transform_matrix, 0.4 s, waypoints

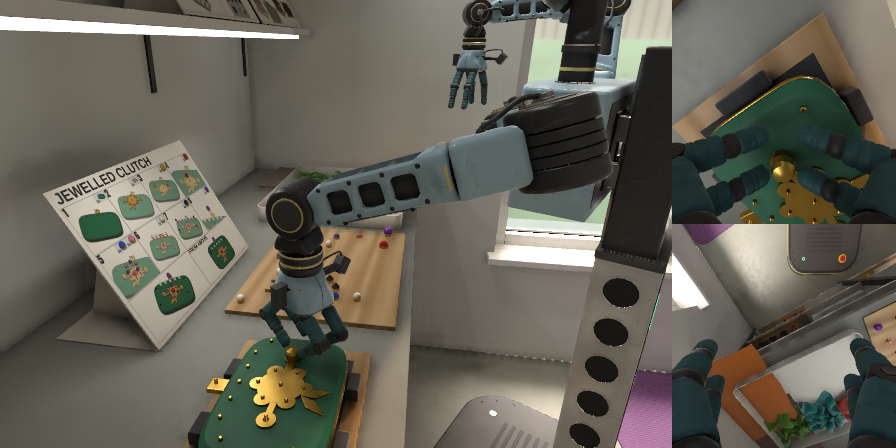R 365 -247 327, 0 0 -100, 0 100 0, 112, tips 19 -66 131, 19 66 131, -19 66 131, -19 -66 131. L 221 587 58, 0 0 -100, -99 11 0, 22, tips 19 19 110, 19 -19 109, -19 -19 109, -19 19 109. Base. Camera -167 1001 476, 58 -73 -36, -78 -62 0
right matrix: -1.000 0.000 -0.002 0.365 0.000 1.000 0.001 -0.247 0.002 0.001 -1.000 0.327; gripper: 0.112; thumb: 0.019 -0.066 0.131; index: 0.019 0.066 0.131; middle: -0.019 0.066 0.131; ring: -0.019 -0.066 0.131
left matrix: -0.109 -0.994 -0.001 0.221 -0.994 0.109 -0.005 0.587 0.005 0.000 -1.000 0.058; gripper: 0.022; thumb: 0.019 0.019 0.110; index: 0.019 -0.019 0.109; middle: -0.019 -0.019 0.109; ring: -0.019 0.019 0.109
base: 0.000 0.000 0.000

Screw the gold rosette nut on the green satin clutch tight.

right matrix: -1.000 0.000 -0.001 0.365 0.000 1.000 0.002 -0.248 0.001 0.002 -1.000 0.327
left matrix: 0.020 -1.000 0.000 0.223 -1.000 -0.019 -0.005 0.587 0.005 0.001 -1.000 0.059; middle: -0.019 -0.019 0.110
